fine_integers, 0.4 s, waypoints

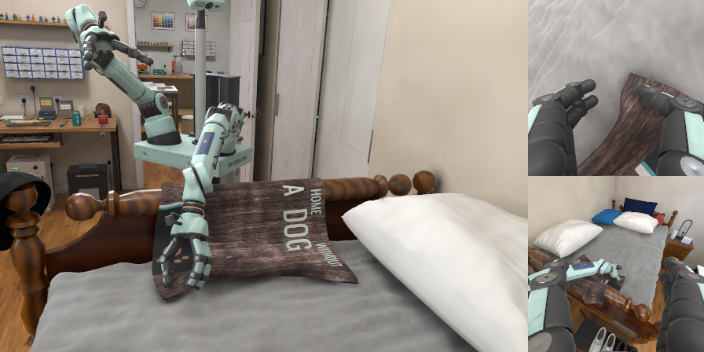R 710 242 1450, 30 87 -39, 94 -33 0, 152, tips 0 -92 177, 15 91 178, -15 91 178. L 894 611 925, 60 25 -76, -2 -95 -32, 65, tips 0 45 177, 15 -43 179, -15 -43 179. Camera 1598 1186 1526, -85 -42 -32, -46 89 5
70963,24227,144993,-17848,-12681,-11811,15230,0,-9218,17685,1517,9078,17809,-1517,9062,17839,89438,61135,92518,-26895,1715,-8865,6548,0,4482,17667,1517,-4299,17850,-1517,-4332,17855

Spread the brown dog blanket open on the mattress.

70949,24230,144996,-17847,-12680,-11812,15230,0,-9207,17690,1517,9020,17806,-1517,9051,17847,90402,58930,91906,-26920,2162,-9051,6563,0,4513,17633,1517,-4290,17857,-1517,-4321,17875
